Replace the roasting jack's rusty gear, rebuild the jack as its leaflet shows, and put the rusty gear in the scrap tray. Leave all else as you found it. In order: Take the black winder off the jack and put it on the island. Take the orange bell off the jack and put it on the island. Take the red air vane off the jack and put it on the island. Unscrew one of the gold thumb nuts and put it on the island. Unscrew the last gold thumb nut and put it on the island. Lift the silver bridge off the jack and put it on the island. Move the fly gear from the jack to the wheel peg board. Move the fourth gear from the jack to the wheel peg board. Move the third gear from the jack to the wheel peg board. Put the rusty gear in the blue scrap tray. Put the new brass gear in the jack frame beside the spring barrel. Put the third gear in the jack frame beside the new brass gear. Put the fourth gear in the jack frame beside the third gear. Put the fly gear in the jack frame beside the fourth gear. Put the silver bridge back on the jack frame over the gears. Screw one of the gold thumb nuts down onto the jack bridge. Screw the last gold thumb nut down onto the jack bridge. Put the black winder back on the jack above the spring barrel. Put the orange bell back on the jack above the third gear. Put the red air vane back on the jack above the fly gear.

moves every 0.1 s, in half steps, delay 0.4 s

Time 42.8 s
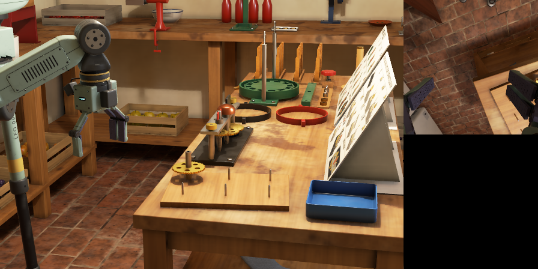C517 R445615607500600500555500583120e366594589

hold
B505502500
B517506500
B532512500
B543516501
B548518501
B546517500
B535513500
B521508500
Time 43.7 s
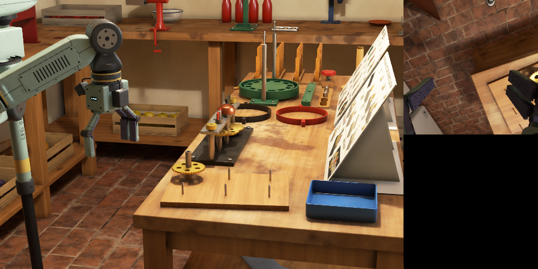C517 R454615605500600500555500583120e373594587

hold
hold
hold
hold
hold
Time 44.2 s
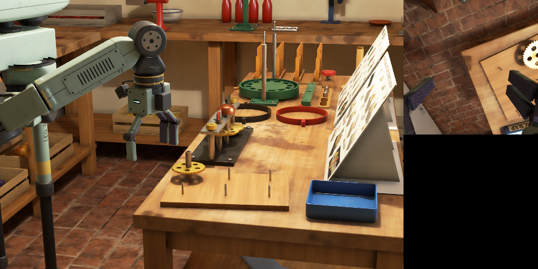C517 R474616601500600500555500584120e395594582

hold
R510494531500508500460e504462506
R522488563500516500460e505422514
R528482586500522500460e512396523
R531482596500524500460e524404528
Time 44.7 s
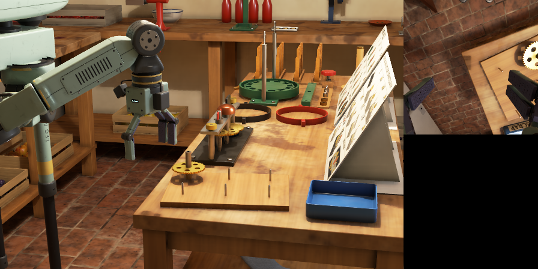C517 R473615601500600500555500584120e394594582

R535482602500526500460e544426527
R535484604502528498460e564462522
R535482602502528498467e568474522
R535482602502526500500e568466529
R535482604502526500500e571462535
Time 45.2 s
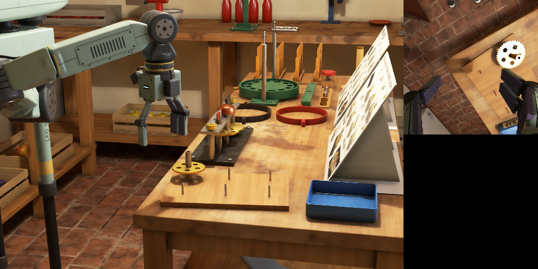C517 R479612620499600499569501573097e397575587

R535484602502526498500e580486531
R533486602502526498500e585494534
R535486602502526500500e591502540
R535484602500526500500e587496548
R535486604500526500500e582490557
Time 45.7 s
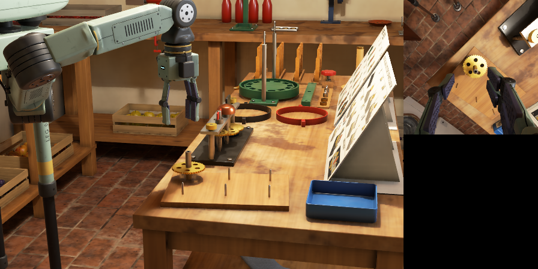C517 R489607648500600500585500553060e415564594

R533488602500526500500e580496561
R533486602502526498500e579502565
R535488604502526498500e573498571
R535490606500526498500e573506577
R535490604500526498500e566502582
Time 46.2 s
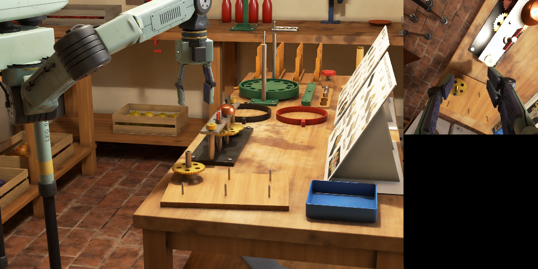C517 R498603675499600499595501531060e439563607

R535492602502526500500
R535492600502526498500
R533496600500526498500
R535500602500526498500e545516595
R535506598502526498500e542526593
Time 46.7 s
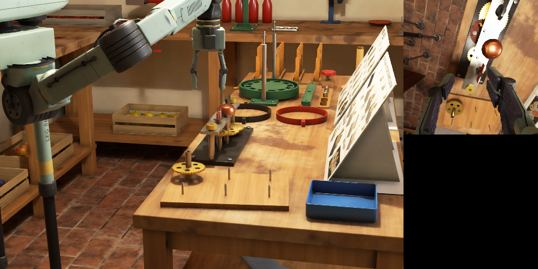C517 R507600704499600500600501507060e459563628

R527518578502522498500
R517524551500516498500
R510516525
R505506508
hold
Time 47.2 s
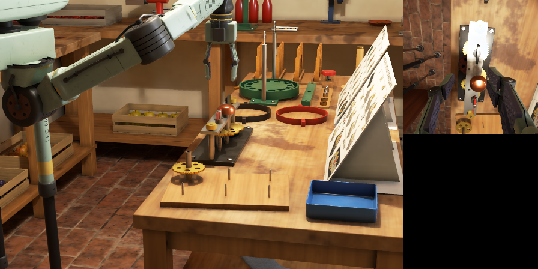C517 R516601730499600500598501482060e471564654

hold
R510520499500500500460
R518542499
R516560499
R508566501
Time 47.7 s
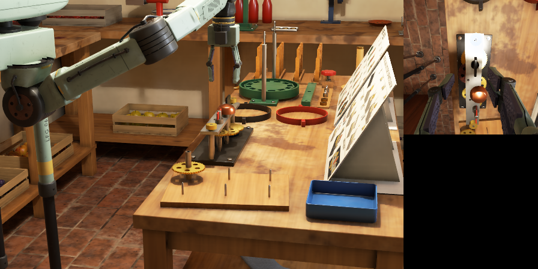C517 R517603735500600500597500477060e473565661

R502554500
R500540500
R500520500
R500506500
hold
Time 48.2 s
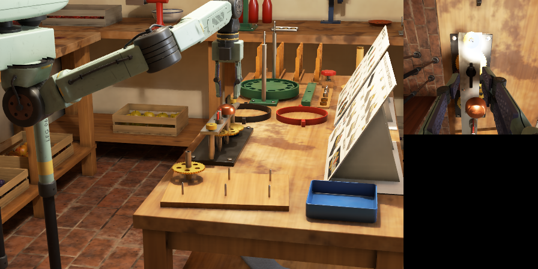C517 R520616736500600500597500477036e475570659

hold
R500500500502500500480
hold
hold
hold
hold
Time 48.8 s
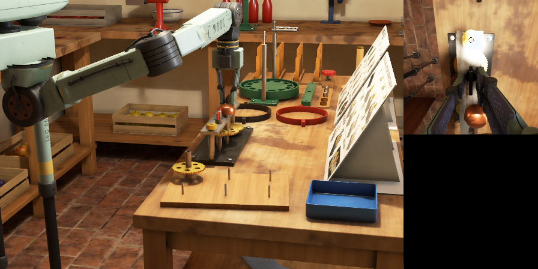C517 R520620735500600500597500477020e476573658

hold
hold
hold
R500494500
R500472502
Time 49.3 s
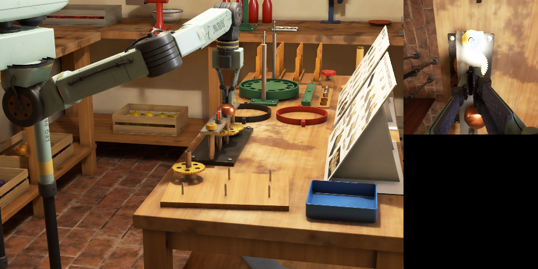C517 R520620735500600501597500477006e476573658

R499448510
R501444542
R505462576
R507488600498500500500
R505514606
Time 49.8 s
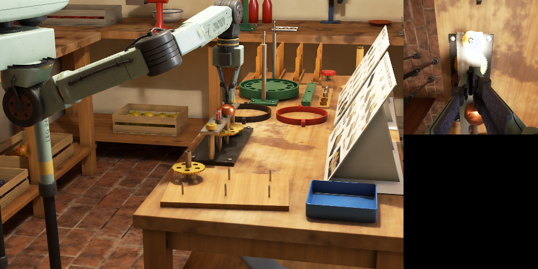C517 R521617736500600501597500477005e475572658

R505546598
R504574582
R504594558
R503606540
R503600520
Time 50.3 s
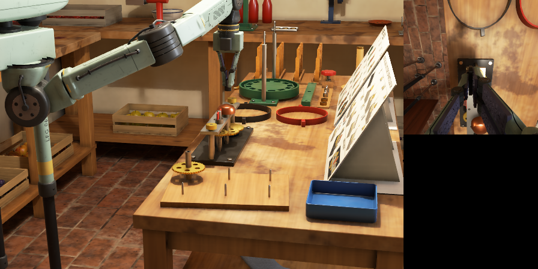C517 R521612758499600500597501477005e476571681

R501582508
R500556500
R500534500
R500516500
hold
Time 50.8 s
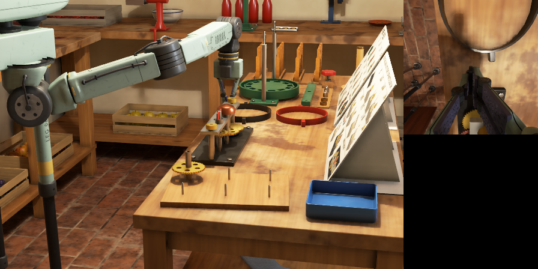C517 R522637770500600500597500477005e478583692

hold
hold
R500500500500500500514
hold
hold
hold
